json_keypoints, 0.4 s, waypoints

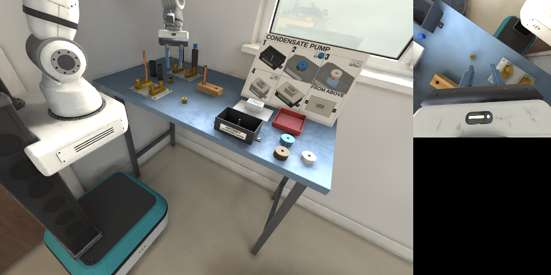R 405 -120 949, -29 -25 -92, -64 77 -1, 38. Camera -177 -624 1222, 67 36 -64, 54 -84 9
{"arm": {"points": [440.2, -89.6, 1060.1, 423.9, -141.9, 949.6, 387.1, -97.6, 949.0]}}

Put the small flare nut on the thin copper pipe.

{"arm": {"points": [440.0, -119.2, 998.2, 427.1, -183.9, 893.9, 381.0, -149.3, 894.1]}}
